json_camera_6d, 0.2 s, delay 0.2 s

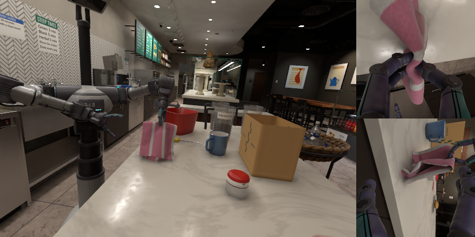R -261 33 701, 91 40 11, 41 -88 -24, 83, tips 0 -50 96, 8 49 97, -8 49 97. L -71 23 662, -12 98 -13, -9 -14 -99, 0, tips 0 4 93, 8 -5 95, -8 -5 95. Camera 1176, 8 -97 -22
{"right": {"position": [-0.261, 0.033, 0.701], "rotation": [-0.002, -0.267, 0.964, 0.413, -0.878, -0.243], "gripper": 0.083, "thumb": [0.000, -0.050, 0.096], "index": [0.008, 0.049, 0.097], "middle": [-0.008, 0.049, 0.097]}, "left": {"position": [-0.071, 0.023, 0.662], "rotation": [0.989, 0.104, -0.107, -0.092, -0.144, -0.985], "gripper": 0.000, "thumb": [0.000, 0.004, 0.093], "index": [0.008, -0.005, 0.095], "middle": [-0.008, -0.005, 0.095]}}

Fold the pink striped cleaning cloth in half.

{"right": {"position": [-0.261, 0.033, 0.701], "rotation": [-0.002, -0.267, 0.964, 0.413, -0.878, -0.243], "gripper": 0.083, "thumb": [0.000, -0.050, 0.096], "index": [0.008, 0.049, 0.097], "middle": [-0.008, 0.049, 0.097]}, "left": {"position": [-0.068, 0.030, 0.703], "rotation": [0.989, 0.107, -0.106, -0.086, -0.174, -0.981], "gripper": 0.000, "thumb": [0.000, -0.005, 0.088], "index": [0.008, 0.003, 0.091], "middle": [-0.008, 0.003, 0.091]}}
